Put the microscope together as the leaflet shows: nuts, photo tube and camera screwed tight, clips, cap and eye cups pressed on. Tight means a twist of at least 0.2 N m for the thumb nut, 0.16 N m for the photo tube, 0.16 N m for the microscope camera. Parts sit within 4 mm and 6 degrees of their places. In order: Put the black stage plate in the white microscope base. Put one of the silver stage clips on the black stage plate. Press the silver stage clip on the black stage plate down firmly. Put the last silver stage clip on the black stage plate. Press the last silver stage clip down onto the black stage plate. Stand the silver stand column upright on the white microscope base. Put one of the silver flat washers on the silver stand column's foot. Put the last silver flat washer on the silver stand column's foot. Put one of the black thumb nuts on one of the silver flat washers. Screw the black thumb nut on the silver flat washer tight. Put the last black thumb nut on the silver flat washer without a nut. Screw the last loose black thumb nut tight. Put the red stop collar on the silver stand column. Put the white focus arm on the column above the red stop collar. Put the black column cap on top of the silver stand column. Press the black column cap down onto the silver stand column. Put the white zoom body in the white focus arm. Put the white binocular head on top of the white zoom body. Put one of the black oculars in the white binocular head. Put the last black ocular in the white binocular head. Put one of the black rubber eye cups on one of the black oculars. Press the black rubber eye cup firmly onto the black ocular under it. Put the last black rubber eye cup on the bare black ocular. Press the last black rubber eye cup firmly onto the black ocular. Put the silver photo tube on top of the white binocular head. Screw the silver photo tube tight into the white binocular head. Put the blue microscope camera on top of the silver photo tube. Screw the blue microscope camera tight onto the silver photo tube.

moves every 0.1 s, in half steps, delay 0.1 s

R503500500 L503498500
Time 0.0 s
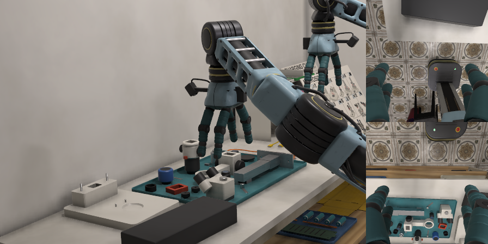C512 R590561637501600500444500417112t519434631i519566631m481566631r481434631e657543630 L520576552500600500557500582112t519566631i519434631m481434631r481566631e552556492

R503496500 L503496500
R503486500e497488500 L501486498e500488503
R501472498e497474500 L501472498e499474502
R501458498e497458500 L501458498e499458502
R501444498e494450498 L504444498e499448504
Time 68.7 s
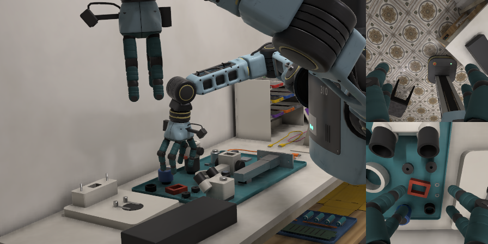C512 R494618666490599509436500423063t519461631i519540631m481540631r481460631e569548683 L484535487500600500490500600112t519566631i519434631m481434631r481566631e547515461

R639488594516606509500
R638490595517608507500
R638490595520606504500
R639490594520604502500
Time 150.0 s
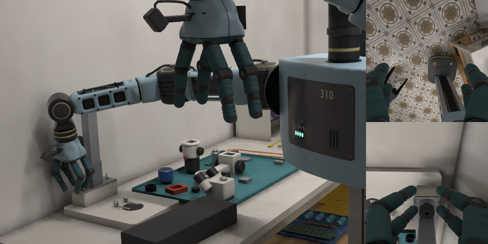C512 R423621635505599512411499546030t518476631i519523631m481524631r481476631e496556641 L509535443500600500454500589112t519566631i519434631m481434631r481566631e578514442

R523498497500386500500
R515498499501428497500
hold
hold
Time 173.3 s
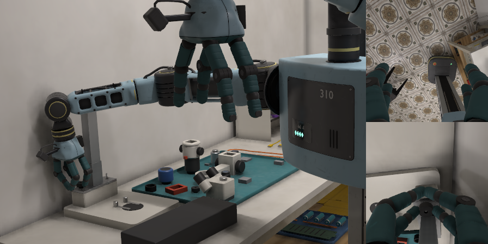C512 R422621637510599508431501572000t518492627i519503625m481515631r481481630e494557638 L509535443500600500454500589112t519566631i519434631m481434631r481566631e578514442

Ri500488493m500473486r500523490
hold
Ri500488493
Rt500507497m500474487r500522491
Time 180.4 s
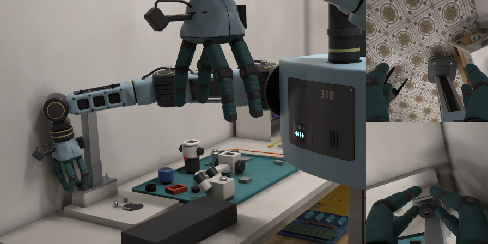C512 R422621637509599509434499575018t518481630i519515629m481519631r481480631e493557636 L509535443500600500454500589112t519566631i519434631m481434631r481566631e578514442

R525498492500364500500m500503500r500498500
R527498495500362500500m500500501
R523496497499386498500m500499500
R517496498499428498500
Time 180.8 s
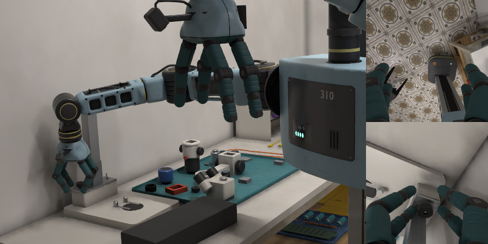C512 R424621635500599513400499509031t518476631i519524631m481525631r481476631e499557644 L509535443500600500454500589112t519566631i519434631m481434631r481566631e578514442

hold
R504498500500490500500
hold
hold
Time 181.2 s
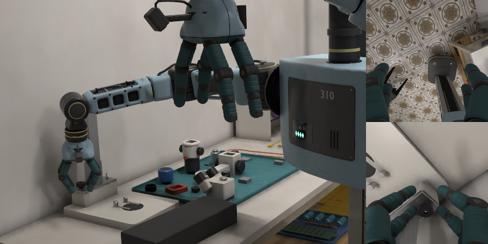C512 R426621635497599513403500477032t518476631i519524631m481524631r481476631e502556647 L509535443500600500454500589112t519566631i519434631m481434631r481566631e578514442

R503498501502502499500t500505500i500495500m500494500r500505500
R503498501502506499500t500510500m500490500r500510500
R502498499502512499500t500504500i500495500m500495500
R500498500500524500500t500504500i500495500m500495500r500498500
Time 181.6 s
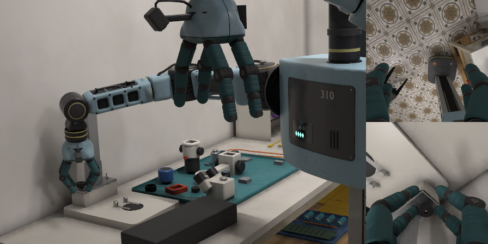C512 R426621635497599513402500479021t518483631i519520631m481518631r481479631e502556647 L509535443500600500454500589112t519566631i519434631m481434631r481566631e578514442

R491498500500558500500t500503500i500495500m500500499e478498478
R486500503500594500500t500502499i500497499m500495498r500506498e467496465
R482498505500620500500t500508497i500486495m500483494r500520494e459500454
R481498507501630502500t500515493i500476488m500473487r500530487
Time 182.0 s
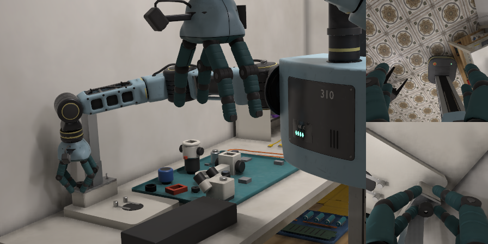C512 R424621635503599513401501515014t518486630i519515631m481517631r481480631e499556644 L509535443500600500454500589112t519566631i519434631m481434631r481566631e578514442

R483496511501632502500t500517491i500473484m500469483r500534482
R487496513501626502500t500510495i500484490m500471485r500532484
R491496509501590502500t500507497i500489494m500474487r500528487
R496496504503550501500t500506498i500491495m500476489r500526488
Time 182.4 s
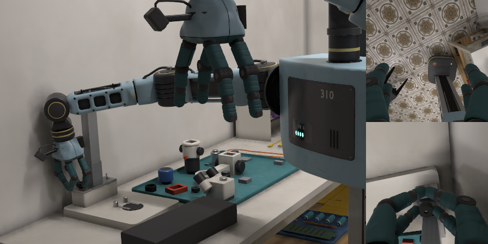C512 R422621638511599508437501578000t518493627i519504626m481515630r481481631e493557637 L509535443500600500454500589112t519566631i519434631m481434631r481566631e578514442

R500496500t500505498i500492496m500477489r500525489
Rt500504498i500493496m500478490r500524490
Ri500494497m500480491r500523490
Rt500503498i500495497m500481491r500522491
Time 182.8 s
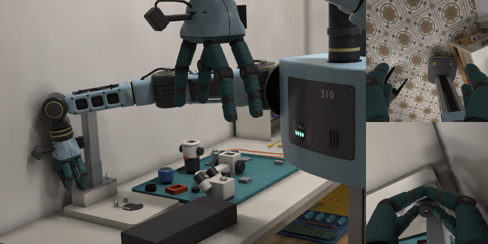C512 R422621638512599507449500586000t518492627i519504626m481516631r481481631e491558634 L509535443500600500454500589112t519566631i519434631m481434631r481566631e578514442

R501496497500494500500t500501499i500497498m500483492r500519492
R499496494499488503500t500495502i500506502m500493497r500510497
R501496488499460503500t500487504i500516505m500504500r500499500
R507496483501420502500t500485504i500519505m500508501r500495500
R513496482500386500500t500489502m500508500r500494500
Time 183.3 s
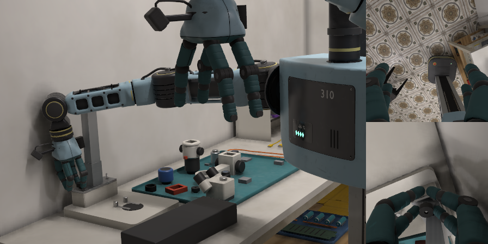C512 R421621637511599508444500583006t518487629i519509628m481517631r481481631e492558635 L510535443500600500454500589112t519566631i519434631m481434631r481566631e578514442

R520496486500368500500m500506500
R525496492499364498500m500502500r500498500
R528498497500362500500
R524498499502386499500
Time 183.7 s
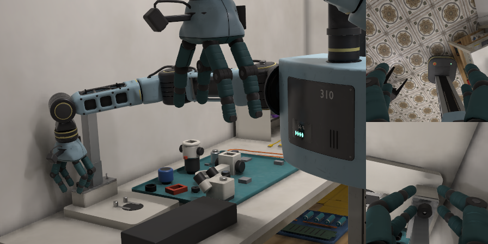C512 R423621635503599513404499527031t518476631i519523631m481525631r481475631e497557642 L509535443500600500454500589112t519566631i519434631m481434631r481566631e578514442

R515498499500428500500
hold
R504500498499490498500r500501500
hold
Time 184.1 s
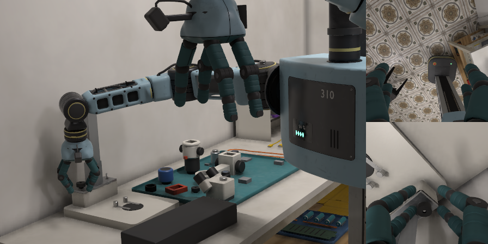C512 R426621635496599513403499477032t518476631i519524631m481524631r481475631e502556647 L510535443500600500454500589112t519566631i519434631m481434631r481566631e578514442

hold
R504498503500504500500t500505500i500495500m500494500r500501500
R504498504500508500500m500490500
R504498503500516500500t500505500i500494500m500495500
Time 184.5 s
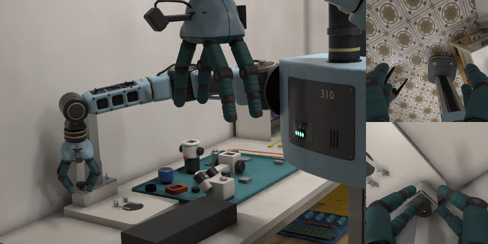C512 R426621635497599513403500476030t518477631i519523631m481523631r481475631e502557647 L509535443500600500454500589112t519566631i519434631m481434631r481566631e578514442

R500498500500526500500t500505500i500494500m500495500e489496492
R495498498500558500500t500503500i500497500m500499500r500501500
R487498500500592500500t500506497i500490496m500489496r500512496
R481498503500620500500t500514493i500478489m500476488r500525490
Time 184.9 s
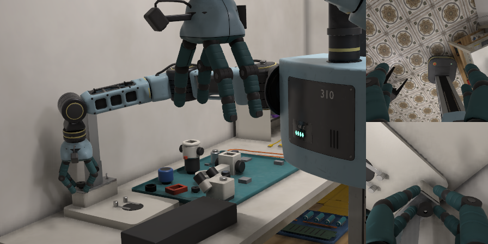C512 R425621635499599513400500491017t518483631i519516631m481518631r481476631e501556646 L509535443500600500454500589112t519566631i519434631m481434631r481566631e578514442

R481498507500630500500t500520490i500470482m500466481r500534483
R482496509501634502500t500515493i500477486
R486496512501626502500t500510495i500484490m500470483r500531485e462504452
R493496508501592502500t500509496i500486492m500472484r500529486e474498466
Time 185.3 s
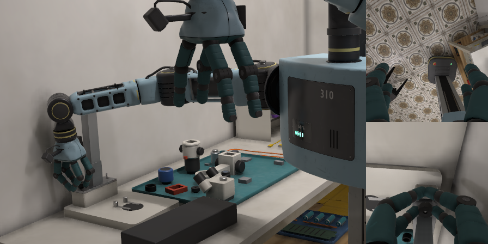C512 R422621637508599510419501559000t518493627i519503625m481514630r481480630e494558638 L509535443500600500454500589112t519566631i519434631m481434631r481566631e578514442

Rt500508496i500487493m500473485r500528487
Rt500507496i500488493m500474486r500527488
Rt500507497r500526489
Ri500489494m500475487r500525489
